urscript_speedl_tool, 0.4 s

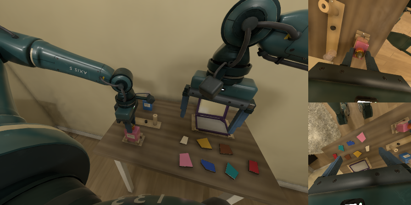R 138 213 205, 0 100 0, -88 0 47, 110. L -96 355 307, 0 100 0, -14 0 -99, 36. Base. Camera 1228, 0 60 80, 100 0 0

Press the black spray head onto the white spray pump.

speedl(in_tool([0.000, 0.000, 0.000, 0.00, 0.00, 0.00]), a=5) # right
rq_move(0) # right
speedl(in_tool([-0.001, 0.000, -0.056, 0.00, 0.00, 0.02]), a=5) # left
rq_move(166) # left
set_base([0.000, 0.000, 0.000])
